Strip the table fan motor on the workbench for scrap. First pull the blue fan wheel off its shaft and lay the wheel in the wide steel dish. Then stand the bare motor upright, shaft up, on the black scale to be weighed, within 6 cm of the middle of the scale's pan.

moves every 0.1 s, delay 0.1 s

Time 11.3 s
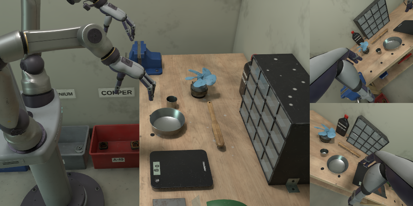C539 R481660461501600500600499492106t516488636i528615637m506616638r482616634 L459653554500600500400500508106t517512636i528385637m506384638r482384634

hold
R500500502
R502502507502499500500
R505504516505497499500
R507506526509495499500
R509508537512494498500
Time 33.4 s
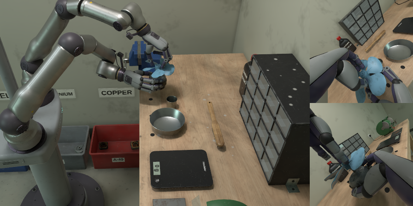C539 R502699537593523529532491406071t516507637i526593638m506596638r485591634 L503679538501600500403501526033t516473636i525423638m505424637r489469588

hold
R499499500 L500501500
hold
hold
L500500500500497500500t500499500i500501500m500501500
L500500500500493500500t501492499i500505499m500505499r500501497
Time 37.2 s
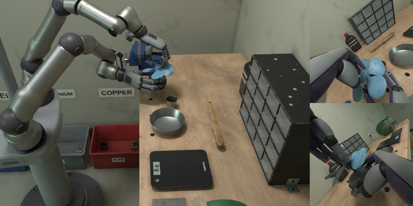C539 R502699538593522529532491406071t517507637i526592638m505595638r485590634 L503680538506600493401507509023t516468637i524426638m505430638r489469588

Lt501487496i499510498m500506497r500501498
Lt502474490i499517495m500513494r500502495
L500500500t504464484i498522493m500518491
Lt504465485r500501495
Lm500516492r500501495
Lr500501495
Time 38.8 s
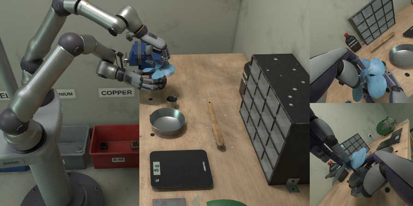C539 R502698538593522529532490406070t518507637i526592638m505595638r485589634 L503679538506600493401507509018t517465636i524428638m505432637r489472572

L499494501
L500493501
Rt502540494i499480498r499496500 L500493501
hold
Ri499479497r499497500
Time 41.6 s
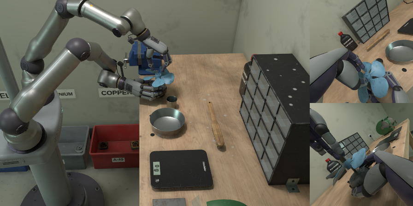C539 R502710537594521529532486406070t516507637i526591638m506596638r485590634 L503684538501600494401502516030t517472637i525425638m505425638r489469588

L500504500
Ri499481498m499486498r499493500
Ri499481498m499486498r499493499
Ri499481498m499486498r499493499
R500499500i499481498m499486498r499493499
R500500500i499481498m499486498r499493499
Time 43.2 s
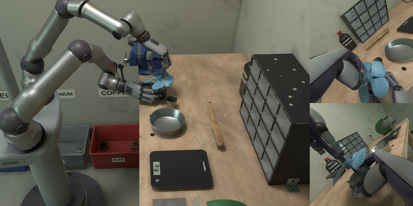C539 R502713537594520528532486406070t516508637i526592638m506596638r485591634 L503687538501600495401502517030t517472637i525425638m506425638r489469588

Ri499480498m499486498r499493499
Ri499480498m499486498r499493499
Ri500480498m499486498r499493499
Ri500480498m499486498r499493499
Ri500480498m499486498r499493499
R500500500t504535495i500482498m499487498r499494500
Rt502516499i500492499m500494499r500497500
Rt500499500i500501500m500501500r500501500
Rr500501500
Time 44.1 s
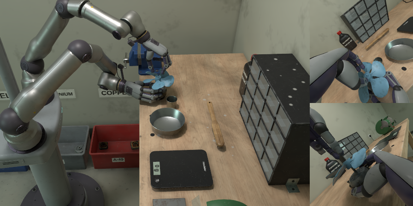C539 R502713537594520528532485406070t517507637i526592638m506596638r485591634 L503687538501600495401502517030t517472637i525425638m506425638r489469588

R500500500t501499500i500502500m500502500r500502500
Rt501499500i500503500m500502500r500502500
Rt501497500i500504500m500504500r500504500
Rt500492500i501510500m500508500r499513500
Rt499493500m500506500r499511500
Rt499496500m500503500
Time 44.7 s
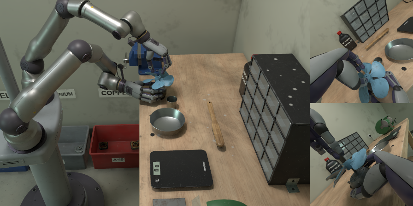C539 R502713537594520529532486406082t517501637i527598638m506602638r484597634 L503687538501600495401502517030t517472637i525425638m505425638r489469588

Rt499500500
Rt500501500
Rt500501500
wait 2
R501501500
R501502501501500501500
R502503501502499501500
R502503501503499501500
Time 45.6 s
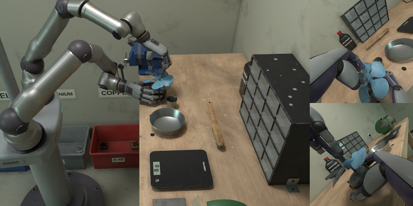C539 R502714537594521529532487406090t517498637i527604638m506605638r483605634 L503687538501600495401502517030t517472637i525425638m505425638r489469588

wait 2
Rt500501500m500498500r500499500
Rt500505500i500496500m500495500r500495500
Rm500495500
Rt500504500m500495500r500495500
Rt500504500i500496500m500495500r500495500
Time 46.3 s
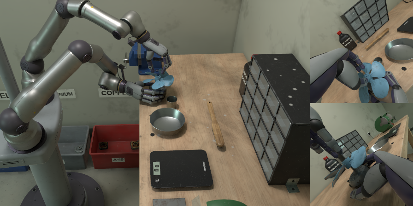C539 R503714538593521530533489406082t517502637i527601638m505601638r484601634 L503687538501600495401502517030t517472637i525425638m506425638r489469588

Rt500504500m500495500r500495500
Rt500504500i500496500m500500501r500495500
Rt500504500i500497500m500501500r500495500
Rt500499500i500496500r500495500
Rt500508500m500497499r500499500
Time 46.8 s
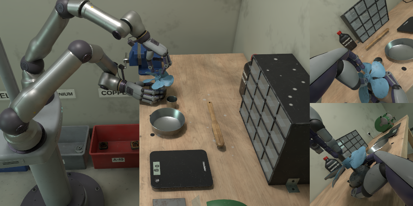C539 R503714538593521530533489406075t517506637i527597638m505599638r484594634 L503687538501600495401502517030t517472637i525425638m505425638r489469588

Rt501524498i499488499m500492499r500497500
Rt502538495i499480499m500488499r500496500
Rt502539494i498479499m500488499r500494499
Rt502540492i498477497m500485498
Ri498477497r500494499
hold
Ri498477498r500494500
hold
L500502500
L500504500500499500500
L499505501
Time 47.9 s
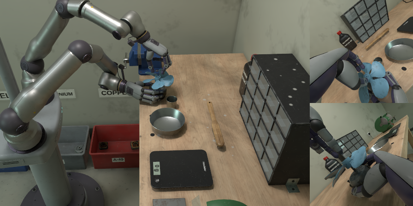C539 R503714538593521530532489406071t517509637i526595638m505597638r485592634 L503687538501600495401502517030t517472637i525425638m505425638r489469588

L499506501500499500500
L500506500
L501506500
L500505500
L500505500
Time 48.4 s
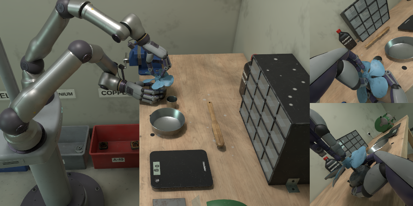C539 R503714538593521530532489406071t517509637i526595638m505597638r485592634 L503690538501600495401502516030t517472637i525425638m505425638r489469588

L500506500
L500506500
L500504500
L500502500
L500502500
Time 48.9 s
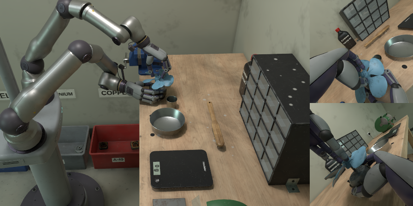C539 R503714538593521530532489406071t517509637i526595638m506597638r485592634 L503693538501600495401502516030t517472637i525425638m506425638r489469588

L500502500
L500502500
L500502500
L500503500
Lm500499500
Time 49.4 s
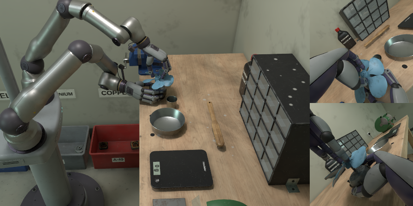C539 R503714538593521530532489406071t517509637i526595638m506597638r485592634 L503694538501600495401502516030t517472637i525425638m506426638r489469588

R500500500 L500500500
Lm500498501
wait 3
Lm500498501
L499500500
L498500500498500499500
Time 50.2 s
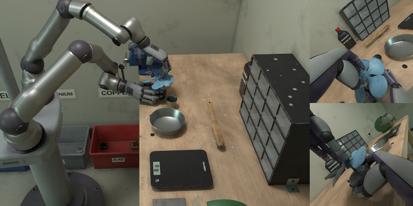C539 R503714538593521530532489406071t517509637i526595638m506597638r485592634 L503694538501600495401502516030t517472637i525425638m506426638r489469588

L497500501496500499500
L497501501496500499500
L498502501497500499500
L499502501m500501500
hold
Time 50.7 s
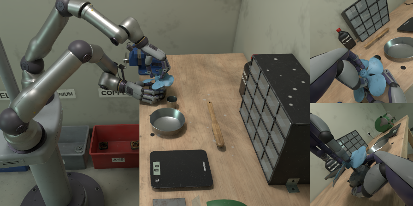C539 R503714538593521530533489406071t517509637i526595638m506597638r485592634 L502694538503599489401505515031t517472637i525425638m506424638r489469588

L500501500
L500502500
L500503500i500501500
L500503500m500500499
hold
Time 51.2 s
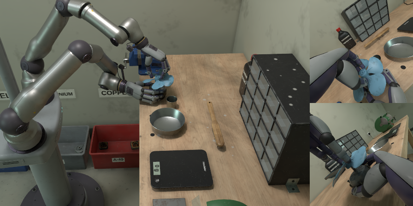C539 R503714538593521530532489406071t517509637i526595638m505597638r485592634 L502695538503599489401505515030t517472637i525424638m506426638r489469588

L500503500
Li500501499
L499502500m500499501
Li500502499
hold
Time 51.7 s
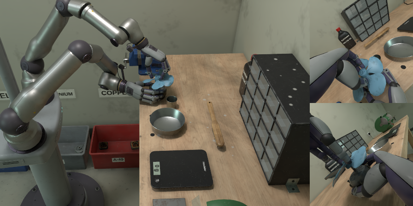C539 R503714538593521530532489406071t517509637i526595638m505597638r485592634 L502695538503599489401505515030t517472637i525424638m505426637r489469588

hold
L500502500m500498501
L500503500
hold
L499504500i500502500
Lm500497502
L499505500
Li500503500
Rt501539492 Lm500496501
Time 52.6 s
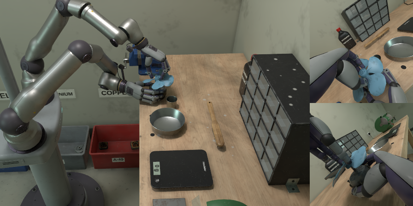C539 R503714538593521530532489406071t517509637i526595638m506597638r485592634 L502695538504599489401506515030t517472637i525425638m506426637r489469588

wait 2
Lt500495500i500501500m500499501
Lt500494500
hold
Lt500495500m500499500
Lt500494500
Lt500494499
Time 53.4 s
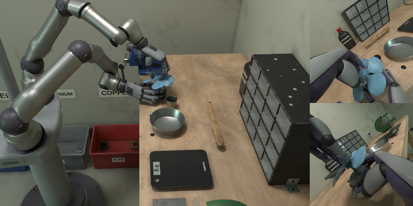C539 R503714538593521530532489406071t517509637i526595638m506597638r485592634 L502695538504599489401506515026t517468637i525425638m506426638r489469588

Lt500492499i500501500
Lt500492499
hold
Lt500493499
L501506499t501487495i499507498m500506498r500500498
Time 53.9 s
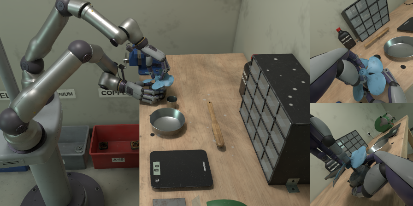C539 R503714538593521530532489406071t517509637i526595638m505597638r485592634 L502695538504599489401505515023t516464638i525424638m505425638r489469588

Lt503474489i499514496m500512495r500502495
Lt505462481i498521493m500518492
Lt505462482r500501495
Lm500517493r500501495
Lt505464483r500501495
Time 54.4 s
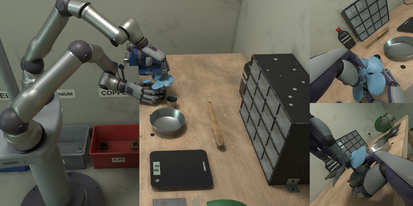C539 R503714538593521530532489406071t517509637i526595638m505597638r485592634 L502695538503599489401505516019t516462637i525426637m506427637r489471583

Lr500501495
Lr500501495
Lr500501495
L500504500r500500495
L500503500
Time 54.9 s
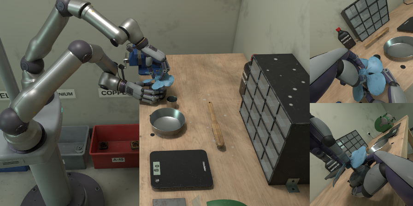C539 R503714538593521530532489406071t517509637i526595638m505597638r485592634 L502695538503599489401505516019t516462637i525426637m506427637r489472575

L500501500r500500496
L500499499
L500498499
R500501500 L500496500
L500495500
L500494500
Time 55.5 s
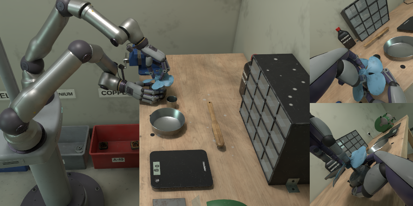C539 R503714538593521530532489406071t517509637i526595638m506597638r485592634 L502695538503599489401504515019t516462637i525426637m505427637r489473570

R500502500 L500492500
L500491500
hold
L500499500
hold
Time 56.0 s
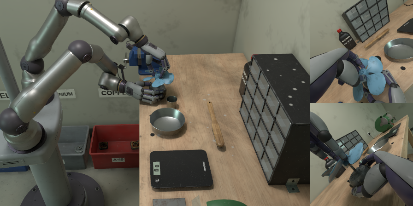C539 R503715538593521530533489406071t517509637i526595638m506597638r485592634 L502692538503599489401505515019t516461637i525425637m506427637r489473570

hold
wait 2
R501500500 L500497500
R500498500 L500493500
R500495500 L500490500
R500492499 L500488500
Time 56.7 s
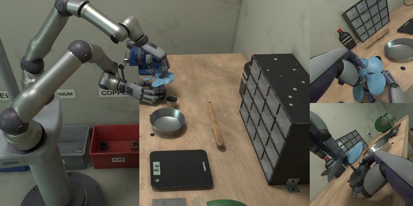C539 R503714538593521530533489406071t517509637i526595638m506597638r485592634 L502692538503599489401505515019t516461637i525425637m506427637r489473570

R500489499 L499485500
R500487500t505540493i499479498r500494499 L500482500
R499489500 L500488500
hold
Rt507540493i499479498r500493500
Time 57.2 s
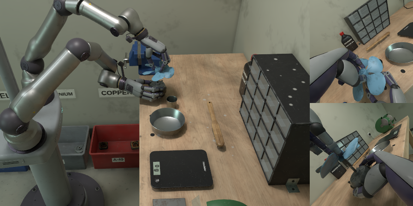C539 R503710538593521530533489406071t513508636i526594638m506597638r484593634 L502684538503599489401505515019t516461637i525425637m505427637r489473570

R500498500 L500500500
hold
Rt508540493i499479498r500494499
R500495500 L500495500
R500488499 L500487500
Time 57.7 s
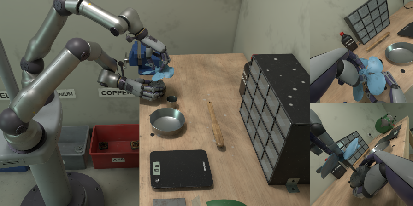C539 R503710538593521530533489406071t514508636i526594638m506597638r484593634 L502684538503599489401505515019t516461637i525425637m506427637r489473570

R499482497 L499481500
R499479494i499479498r499494500 L499479500
R500478489 L500481500
R501478484 L500485499t506465483
R502483480 L500491499
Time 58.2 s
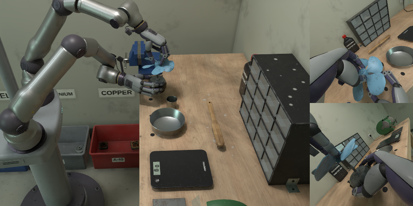C539 R502702535593521530533489406071t516508637i526594638m506597638r484592634 L502675538503599489401505515019t516461637i525425637m505427637r489473570

R503490479 L500495500
R504494477
R504496474 L499499500
R505496470t507541492r499494499
R505496468r499494499 L500499500
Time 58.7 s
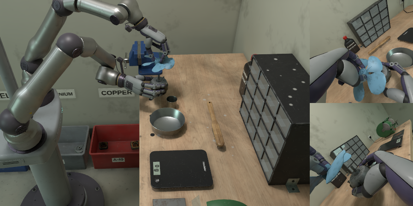C539 R504697523593521530533489406071t516508637i526594638m505597638r485592634 L501672538503599489401505515019t517461637i525425638m506428637r489473570

R505497467r499494499
R505498466r499494500 L500501499
R505498466r499494500 L500503497
R506498467500501500500r499494500 L501504494
R506498466r499494499 L502505492
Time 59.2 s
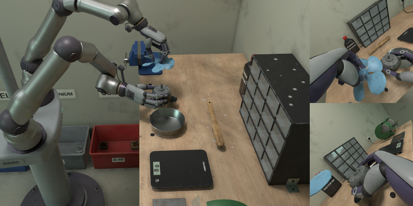C539 R506696506593521530533489406071t517508637i526594638m506597638r485592634 L502672538503599489401505515019t517461637i525425638m505428637r489473570

R506499466r499494499 L502505491t504465484m500517492
R506499465r499494499 L502506489
R507499466r499494500 L503507487
R506500467500501500500r499494500 L502508485
R507499466r499494500 L502510485
